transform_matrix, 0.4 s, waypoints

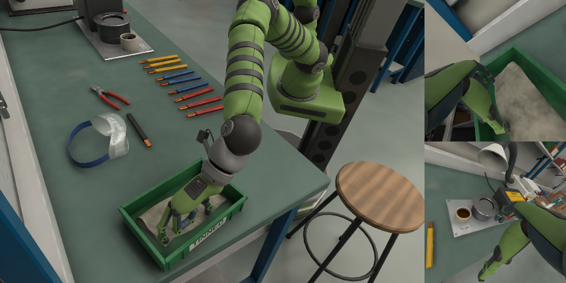R 681 34 216, 0 0 -100, 100 0 0, 118, tips 15 -28 141, 23 110 144, 6 110 144. L 326 932 20, -1 0 -100, -61 -79 0, 68, tips 15 16 143, 15 -100 143, 6 -34 81. Camera 251 1271 599, 9 -73 -68, -97 -20 9
right matrix: 0.000 1.000 -0.002 0.681 1.000 0.000 -0.002 0.034 -0.002 -0.002 -1.000 0.216; gripper: 0.118; thumb: 0.015 -0.028 0.141; index: 0.023 0.110 0.144; middle: 0.006 0.110 0.144
left matrix: 0.792 -0.610 -0.006 0.326 -0.610 -0.792 -0.001 0.932 -0.004 0.004 -1.000 0.020; gripper: 0.068; thumb: 0.015 0.016 0.143; index: 0.015 -0.100 0.143; middle: 0.006 -0.034 0.081

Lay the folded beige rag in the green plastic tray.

right matrix: 0.000 1.000 -0.003 0.681 1.000 0.000 -0.003 0.034 -0.003 -0.003 -1.000 0.216
left matrix: 0.792 -0.610 -0.007 0.326 -0.610 -0.792 -0.004 0.931 -0.003 0.007 -1.000 0.015; gripper: 0.023; thumb: 0.015 -0.014 0.148; index: 0.016 -0.071 0.142; middle: 0.006 -0.034 0.075
